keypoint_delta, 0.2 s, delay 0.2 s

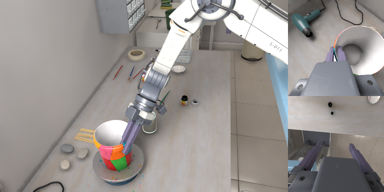R 317 370 989, 0 100 0, 27 0 96, 80. L -98 577 553, -47 78 -42, -64 3 77, 11. Camera 738, -4 57 82, 100 6 0

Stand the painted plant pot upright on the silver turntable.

R500500500 L500501501479499524521497473
